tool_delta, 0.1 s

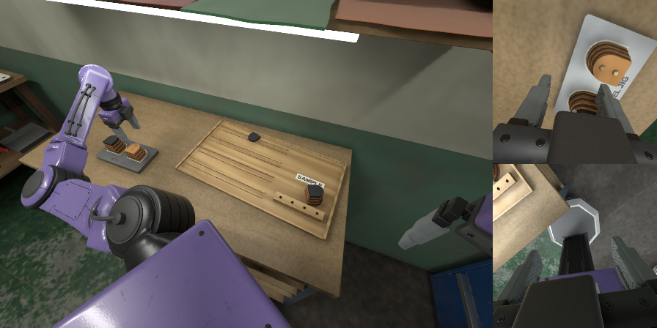R 254 269 51, 0 100 0, 64 0 -77, 94. L -436 504 563, 0 100 5, -24 5 -97, 62. Base. Head 50 51. Camera 597, 0 78 63, 100 0 0

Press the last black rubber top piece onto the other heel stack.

R500500500 L587469503499500479500 B500500500
